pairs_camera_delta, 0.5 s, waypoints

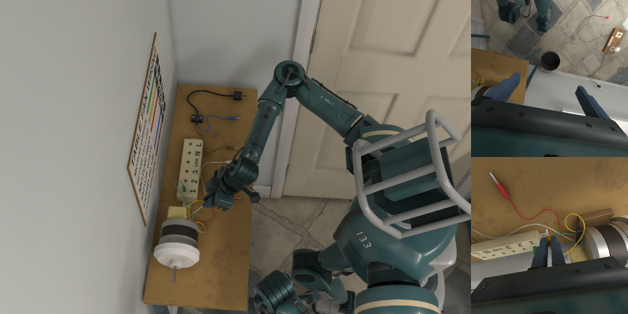R -81 129 1490, -50 44 75, -6 84 -54, 9. L 68 360 1129, -2 53 84, -6 84 -53, 110. Base. Camera 1405, 2 -54 -84

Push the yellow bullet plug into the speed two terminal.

R: position x=-39 y=-79 z=+37 rotation rx=+1.4 ry=-16.4 rz=+11.0 grip=-9 | L: position x=+0 y=+0 z=+0 rotation rx=-0.1 ry=+0.0 rz=+0.0 | base forward=+0 left=+0 turn_left=+0.0
